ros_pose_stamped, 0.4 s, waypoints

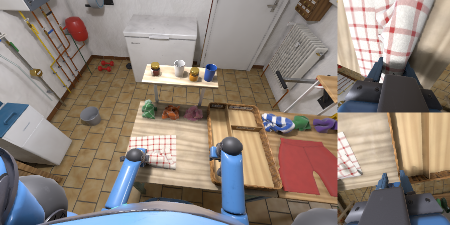R 376 -205 172, 14 0 -99, -1 -100 0, 34. L 384 187 33, 29 0 -96, -96 0 -29, 55. Base. Head 6 54. Camera 103 7 918, 58 6 -81, 10 -99 0
right_pose: {position: {x: 0.3763, y: -0.2048, z: 0.1719}, orientation: {x: 0.998, y: -0.003, z: 0.069, w: 0.000}}
right_gripper: {position: 0.0345}
left_pose: {position: {x: 0.3839, y: 0.1869, z: 0.0327}, orientation: {x: -0.700, y: 0.698, z: -0.106, w: 0.103}}
left_gripper: {position: 0.0554}
base: {forward: 0.0000, left: 0.0000, turn_left: 0.000}
head: {pan: 0.100, tilt: 0.946}

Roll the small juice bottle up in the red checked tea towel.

right_pose: {position: {x: 0.3762, y: -0.2049, z: 0.1718}, orientation: {x: 0.998, y: -0.003, z: 0.069, w: 0.000}}
left_pose: {position: {x: 0.3958, y: 0.1868, z: 0.0349}, orientation: {x: -0.707, y: 0.707, z: -0.009, w: 0.006}}
left_gripper: {position: 0.0499}
base: {forward: -0.0001, left: -0.0001, turn_left: 0.000}
